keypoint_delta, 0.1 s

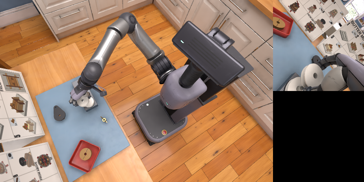R -219 714 239, -1 100 0, -86 -1 -52, 49, tips 13 8 105, 20 70 105, 5 69 105, -8 35 47. Base. Camera 1640, 5 92 38, 100 -6 0

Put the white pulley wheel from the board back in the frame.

R507503515488500494514500509t501517498i499491500m500491498r500500500 B500500500
